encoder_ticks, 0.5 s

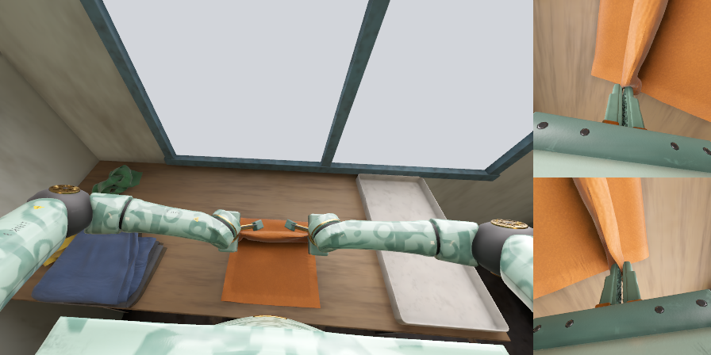R joints 54 34 -99 105 49 -82 23, 395 -130 851, 38 0 -93, 93 -1 38, 5. L joints 61 31 -108 105 50 -80 28, 392 124 851, 38 1 -93, -93 1 -38, 3. Torso joints 448. Base. Head 3 50. Camera 111 4 1481, 64 3 -77, 5 -100 0
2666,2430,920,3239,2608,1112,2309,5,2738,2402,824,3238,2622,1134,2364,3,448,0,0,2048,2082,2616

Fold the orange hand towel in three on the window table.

2741,2430,963,3228,2693,1090,2254,0,2812,2405,867,3224,2700,1131,2298,0,448,0,0,2048,2082,2616
